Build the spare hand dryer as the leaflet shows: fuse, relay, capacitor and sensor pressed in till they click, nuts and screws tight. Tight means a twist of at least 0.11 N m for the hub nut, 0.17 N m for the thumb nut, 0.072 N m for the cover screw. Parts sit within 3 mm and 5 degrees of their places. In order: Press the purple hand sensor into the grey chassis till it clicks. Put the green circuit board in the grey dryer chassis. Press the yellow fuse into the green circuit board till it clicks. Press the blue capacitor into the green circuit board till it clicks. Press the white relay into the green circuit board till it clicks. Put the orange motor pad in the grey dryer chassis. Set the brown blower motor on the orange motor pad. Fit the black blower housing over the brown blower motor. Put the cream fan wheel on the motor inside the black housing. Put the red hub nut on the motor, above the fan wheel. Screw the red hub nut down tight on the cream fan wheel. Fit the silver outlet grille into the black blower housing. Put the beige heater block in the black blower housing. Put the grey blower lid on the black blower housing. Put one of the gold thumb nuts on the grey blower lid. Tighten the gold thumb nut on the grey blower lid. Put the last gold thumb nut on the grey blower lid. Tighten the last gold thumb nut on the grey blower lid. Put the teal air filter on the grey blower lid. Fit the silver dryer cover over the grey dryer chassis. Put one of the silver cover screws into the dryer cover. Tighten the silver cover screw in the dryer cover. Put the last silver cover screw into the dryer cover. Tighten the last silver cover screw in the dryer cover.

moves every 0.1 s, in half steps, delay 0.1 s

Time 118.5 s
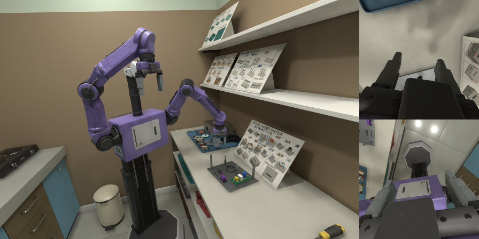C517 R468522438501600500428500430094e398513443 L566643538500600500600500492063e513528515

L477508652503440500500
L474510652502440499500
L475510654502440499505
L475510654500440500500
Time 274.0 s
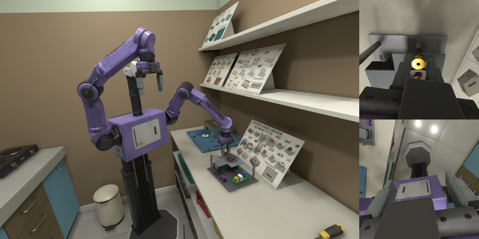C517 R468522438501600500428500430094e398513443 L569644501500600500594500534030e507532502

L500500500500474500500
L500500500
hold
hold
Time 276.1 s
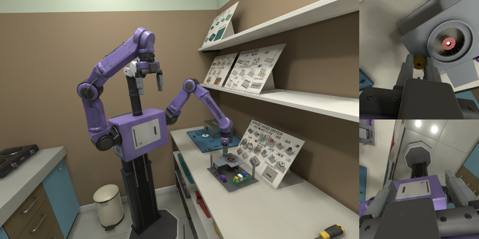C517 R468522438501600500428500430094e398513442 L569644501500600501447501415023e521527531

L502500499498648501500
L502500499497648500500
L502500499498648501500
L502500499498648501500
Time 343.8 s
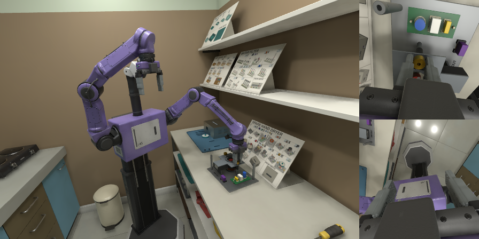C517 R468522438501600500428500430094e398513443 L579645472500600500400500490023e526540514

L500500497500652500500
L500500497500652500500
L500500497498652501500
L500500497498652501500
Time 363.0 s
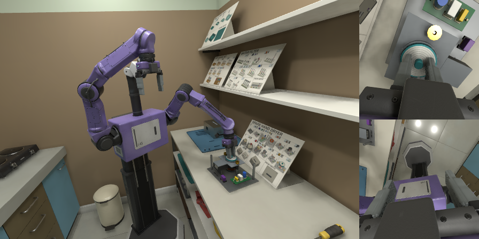C517 R468522438501600500428500430094e398513443 L575643486509599488418501443028e506534500

L501454492497500500515
L507440473490502500500
L513442449483502500527e493482517
L522456415472504498500e515490521
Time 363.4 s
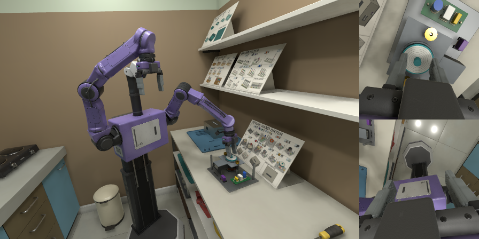C517 R468522438501600500428500430094e398513443 L575636483509598485418499443070e504531502

L531472386460504496523e532500524
L537482367453504497500e550508528
L540488358449504497500e560518528
L541486355448504496500
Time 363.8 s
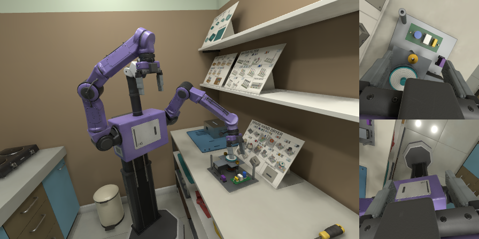C517 R468522438501600500428500430094e398513443 L580632464510593464417488446093e510532505

L541486355448504496500
L537484357448504496500
L536486365450502496500
L532488391459502498500e555546512
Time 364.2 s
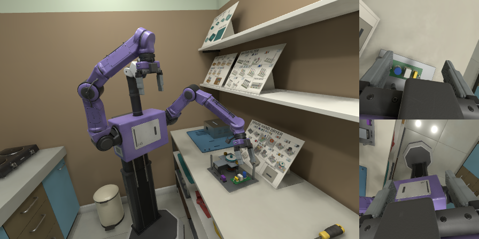C517 R468522438501600500428500430094e398513443 L586630442510580441415476453093e520538508

L525492418467500499500e542538507
L515494452479500498500
hold
hold
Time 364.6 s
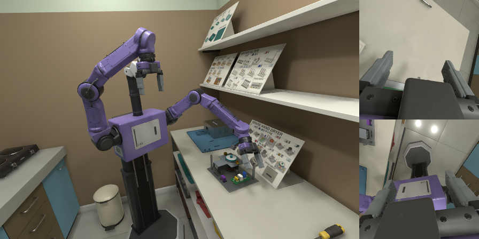C517 R468522438501600500428500430094e398513442 L589629432510571430415470457093e526543509

hold
hold
hold
hold
B499500500
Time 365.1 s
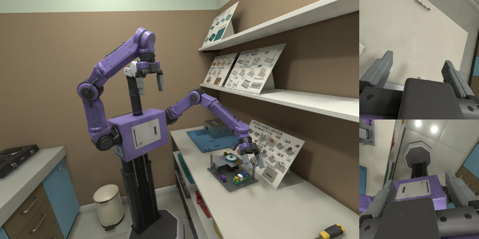C517 R468522438501600500428500430094e398513442 L589629432511570430415470457093e526543509

B492500500
B478500500
B462500499
B449500498
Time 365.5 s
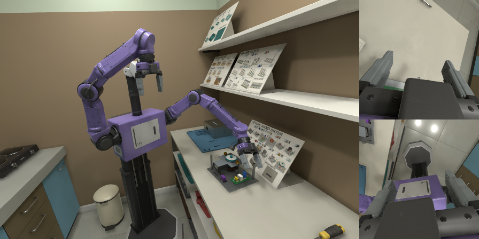C517 R465523442500600501429500430094e393513448 L585630437510571430415470457093e520543515

B442500498
L494492505 B440500499
B443500499
B451500499
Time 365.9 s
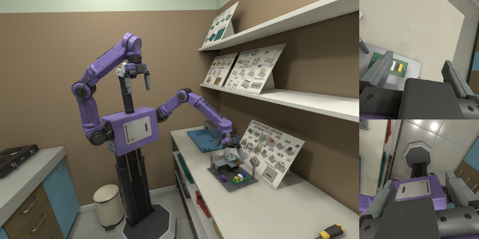C517 R445522462501600500428500430094e376513465 L567628455511570430415470457093e504543532

B464500500
B481500500
hold
B499500501
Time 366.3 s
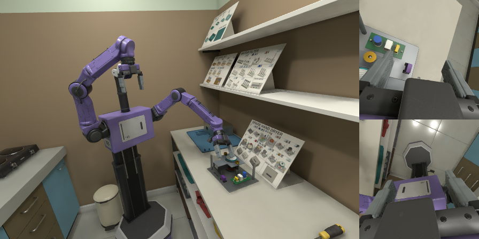C517 R438522469501600499428500430094e369513472 L560628462511570429414470458093e497543539

hold
B497500502
B496500502
B495500501
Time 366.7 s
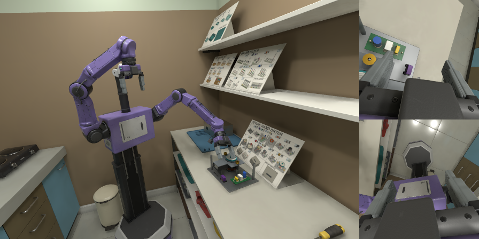C517 R439522469501600500428500430094e368513473 L560629463511570430415470457093e496543539

B494500501
B493500500
B493500500
B492500500
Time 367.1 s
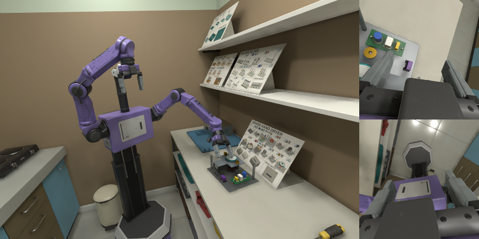C517 R437522470500600500428500430094e367513474 L558629464511570430415470457093e495543541

B491500500
B490500500
B490500499
B490500500
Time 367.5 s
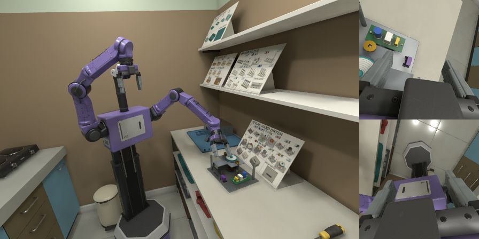C517 R434522473501600500429500430094e364513477 L556629467511570430415470457093e492543544

B489500500
B489500500
B489500500
B489500500
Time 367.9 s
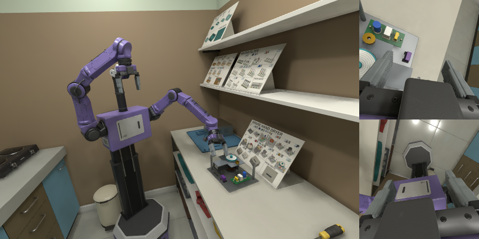C517 R431522477501600500429500430094e361513480 L552629471511570430415470457093e489543547

B488500500
B488500500
B489500500
B489500500
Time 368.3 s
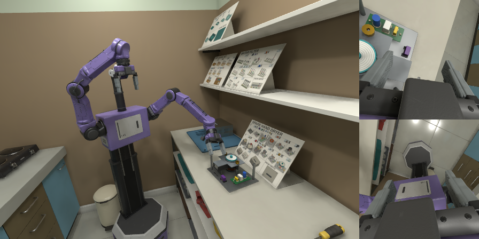C517 R428522480501600500429500430094e358513484 L549629474511570430415470457093e486543551

B489500500
B489500500
B490500500
B491500500
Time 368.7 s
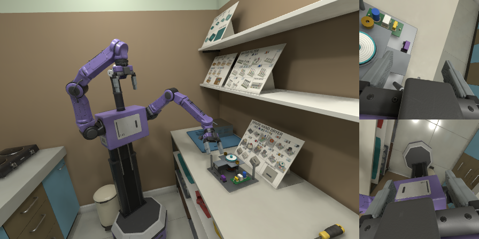C517 R425522483501600500429500430094e355513487 L546629477511570430415470457093e483543554

B491500500
B492500500
B493500500
B494500500
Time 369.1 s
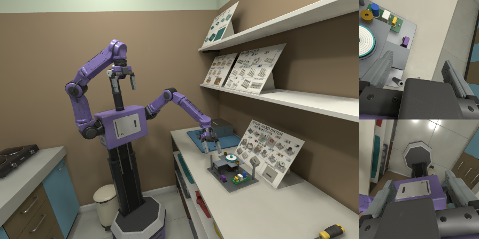C517 R423522485501600500429500430094e352513489 L544629479511570430415470457093e480543556

B494500500
B495500501
B496500501
hold
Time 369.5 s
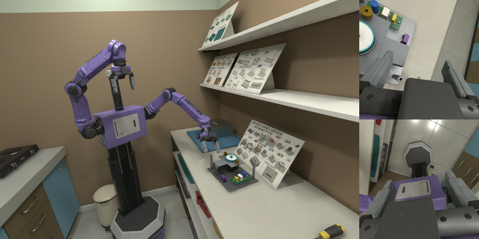C517 R421522487501600500429500430094e351513491 L543629481511570430415470457093e479543558

B498500500
hold
hold
hold
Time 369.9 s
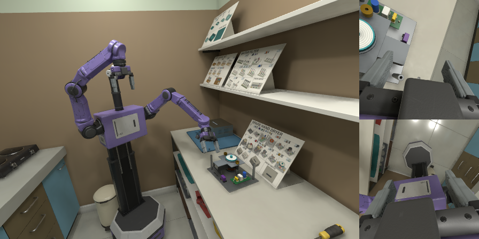C517 R421522487501600500429500430094e351513491 L542629481511570430415470457093e479543558

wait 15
B502500505
B507500519
L501500502 B515501538
R507502500 B521501554
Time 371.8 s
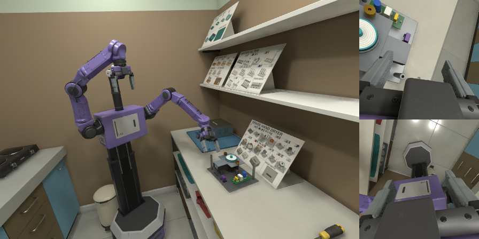C517 R423522487501600500431501428094e356513488 L545628485513570430416471454093e481543561

L510506503 B523501558
B520501553
B515501539
B507500519
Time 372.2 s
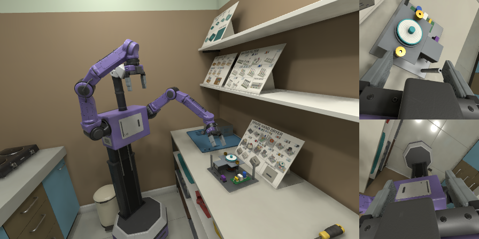C517 R445523491500600500444500417094e373513481 L564630509524571433425470441093e486543572

L490492500 B502500509
R488496497 L491494494 B499500513
B500500527
R506500501 L504502502 B500500539
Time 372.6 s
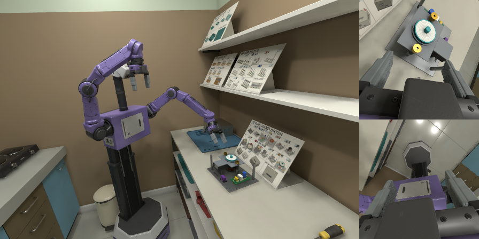C517 R445522492501600500446501416094e377513481 L564628514527570434427471439093e485543576

B500500551
B500500560
L499498506 B500500568
R495498504 B500500574
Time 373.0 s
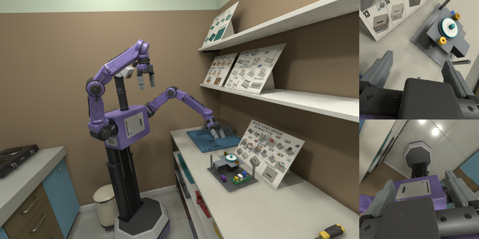C517 R455522503500600500459500409094e389513481 L569629542536570439437470429093e481543593

B500500580
B500500583
B500500584
L500500503 B500500583
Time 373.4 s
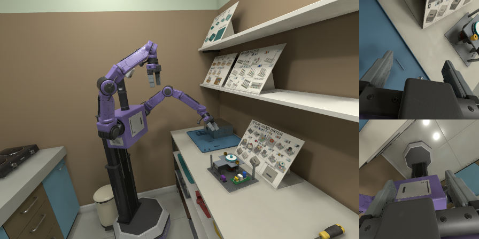C517 R464522520500600500481500402094e406513485 L567629585549570448454470416093e469543615

B500500582
B500500578
B500500572
B500500564
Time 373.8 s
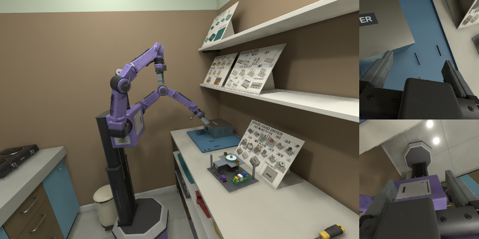C517 R470522540500600500503500400094e421513492 L556629626559570461474470408093e454543633

R500500497 L500500497 B500500555
B500500546
L501500494 B500500535
B500500523
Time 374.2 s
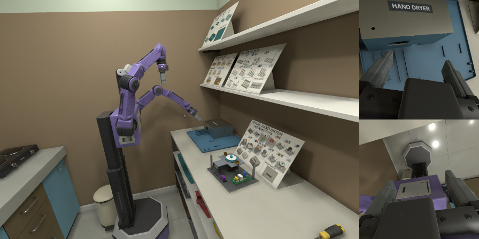C517 R471522554500600500518500402094e429513498 L543629652564570470488470405093e443543642

B501500511
R501500494 L504500495 B507500505
B521500507
R506502498 B538501513
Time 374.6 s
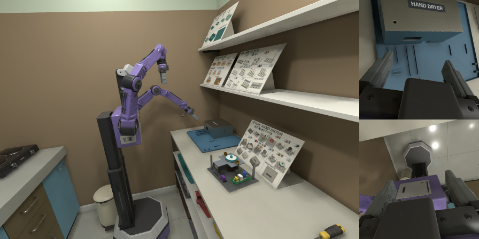C517 R473522557501600501522500402094e434513499 L542628657566570473492470405093e444543644

B550501518
B554501518
B550501516
B539501514
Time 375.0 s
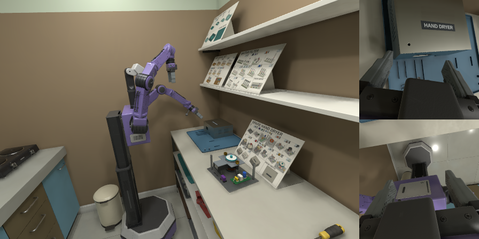C517 R496523567500600500527500404094e457513507 L559630671566571476497470405093e459543652

B522500508
hold
hold
hold
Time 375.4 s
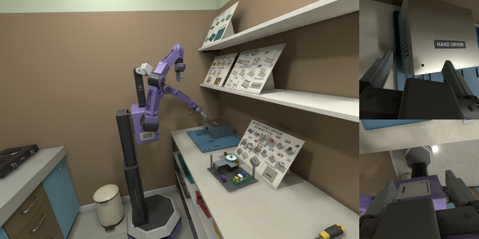C517 R500522570500600500528500404094e463513509 L562629674567570477498470405093e463543654

hold
hold
hold
hold
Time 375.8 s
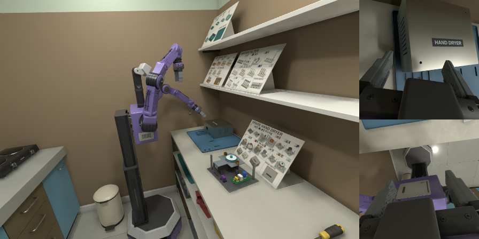C517 R500522570500600500528500404094e463513509 L562629674567570477498470405093e463543654

hold
hold
hold
hold
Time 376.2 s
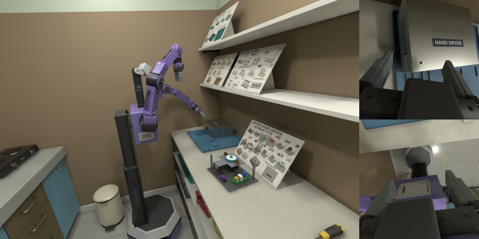C517 R499522569501600500528500404094e463513509 L561629674567570477498470405093e463543654

hold
R500502503501500502500
R501508509504500505500
R506516518505500511500e514504509
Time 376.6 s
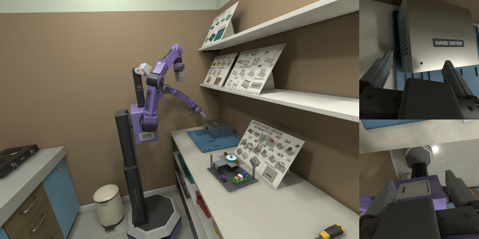C517 R499522570500600501528501404094e463513509 L561629674567570477498470405093e463543654

R513528532507500517500e521506515
R523538545512500523500e528510522
R530548562517500527500e538514525
R539558575524502530500e545518529
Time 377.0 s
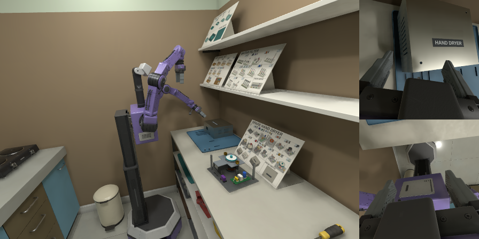C517 R502527576489599506528509404094e467514512 L561629674567570477498470405093e463543654

R553568590530502528500e553524533
R567578602536504526500e560530536
R585590614541506522500e564536538
R602600621545508514500e566542541
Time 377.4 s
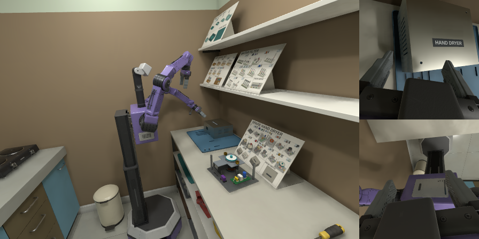C517 R509537588476595520525525406094e476518518 L561629674567570477498470405093e463543654

R620612625548512505500
R637624625550514494500
R653636619549516482500
R664646608545516470500
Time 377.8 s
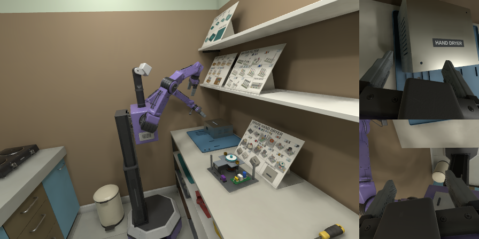C517 R530557609475585546518551416094e487527525 L561629674567570477498470405093e463543654

R674654594540516459500
R675658578534516451500
R670658562526514444500
R663654545519512437500
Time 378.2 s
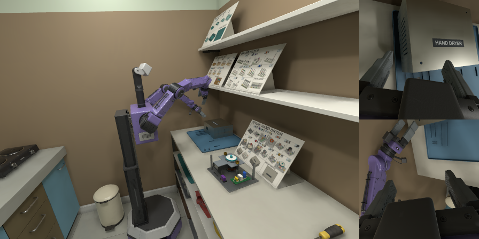C517 R553577622493579561523561424094e496538531 L561629674567570477498470405093e463543654

R651648529512510435500
R638638517506508434500
R619624508502508434500
R602610501498506440500e517554527
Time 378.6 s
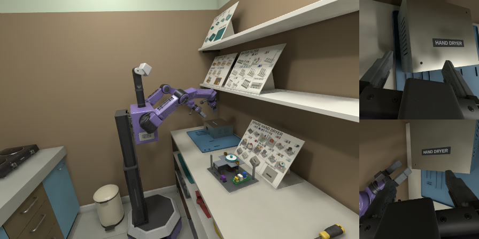C517 R576600627520572566539556427094e502550536 L561629674567570477498470405093e463543654

R585594495495504445500
R567578494493502453500
R554562493494502460500
R538546495495502469500
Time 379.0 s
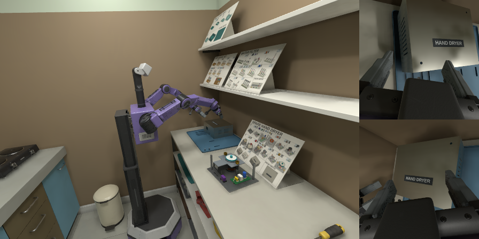C517 R590616626542564564552540425094e505557539 L561629674567570477498470405093e463543654

R525530494496502478500
hold
hold
R500502500
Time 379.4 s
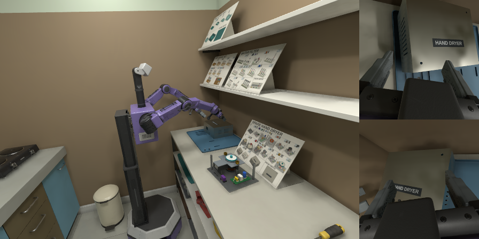C517 R593619626549561562555534424094e505559540 L561629674567570477498470405093e463543654

hold
hold
R500524500 L528502497500500503500
R500546500 L557502493497500507500
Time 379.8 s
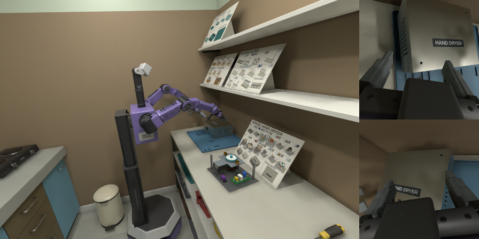C517 R593620626549561562555533424094e505560540 L562629674567570477498470405093e464543654

R500562500 L592506488497500512500
R504558499 L613508485496500515500
R502542499 L604508484498498514500
R502522499 L581506486498498511500
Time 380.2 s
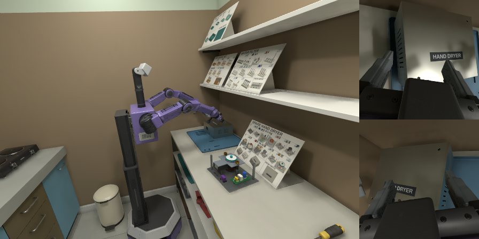C517 R593629626549561562555534424094e507565540 L579630672561575475501468405093e473558651

L546502489
L523498494
hold
hold
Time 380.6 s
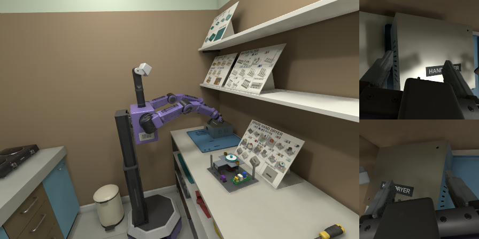C517 R593629626549561562555534424094e507565540 L583630671560576475502468405093e476567650

hold
hold
R498520501 L499522498
R498540501 L499540496
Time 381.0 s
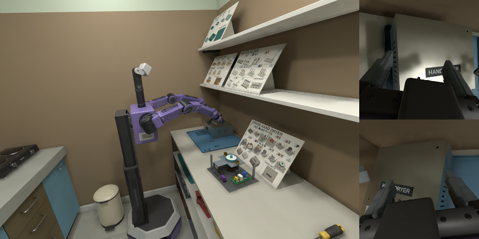C517 R593630626549561562555534424094e507565540 L583630671560576475502468405093e476567650

R498556504 L500556493
R500556507 L505554489
R499542516 L505540484
R495526521 L505526479
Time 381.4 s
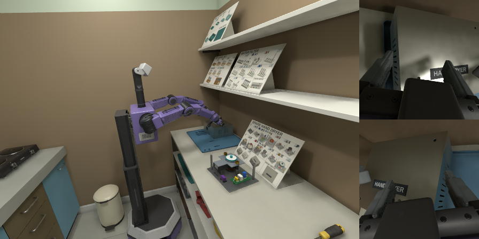C517 R593639627549561562555534424094e508572541 L584639669560576475502468405093e477572650

R494510522 L504510478
R491504521 L502504479
L503502483
R493498515500500500500
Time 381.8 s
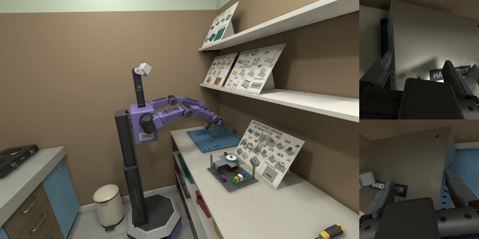C517 R593640629550562561554533423094e507574544 L584640668560577477503469405094e478571649

R493498515
hold
hold
hold
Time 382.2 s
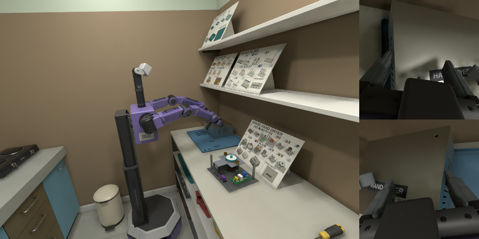C517 R593640629551562560554532422094e506573545 L584640668560577478503470405094e478571648

R492480513 L503482483
R491460511 L500462483
R480432502 L490432475e493442483
R464412491 L473410463
R442404475 L453404445
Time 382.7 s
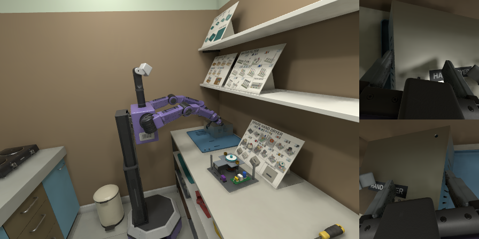C517 R592635628550563560553532422094e505566544 L583635668560577478504469405094e477564646

R426406462 L435406434
R414414453 L423414425
R408418451 L418420421
R407422449 L417424419e431390449
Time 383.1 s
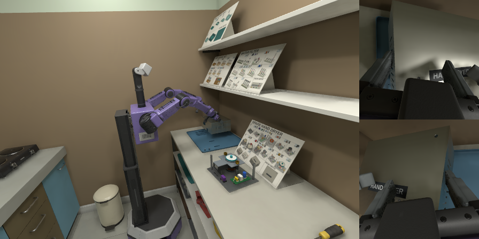C517 R583622621551562560553532421094e500546536 L574622660560577478504470405094e469544639

R408424451 L418426421e429404450
R414430456 L425432426e432420453
R424440463 L436440435e439436463
R441454476 L451454446e453454472
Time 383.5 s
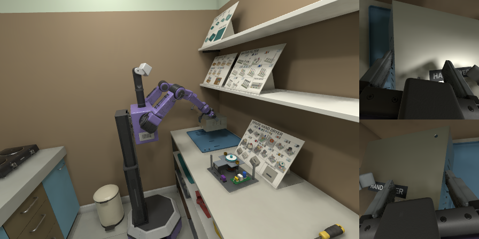C517 R570611611551562559553531421094e491531527 L561611651560577478504470405094e459530631

R456466487 L467468457e466468483
L481482470494506499500e480482492
hold
R490492510 L499494481
